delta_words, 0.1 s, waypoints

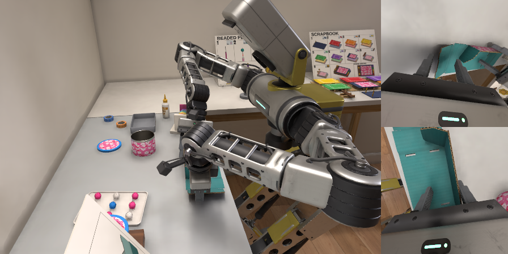R -9 498 791, -13 89 -44, -98 -17 -5, 60. L 10 477 601, -1 91 41, -3 -41 91, 53. Base. Camera 1321, -1 44 90, 100 3 0

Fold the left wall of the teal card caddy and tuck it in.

R down 13 near 1 tipleft 2 open 1 L left 2 down 12 tipaway 6 ccw 1 B500500500
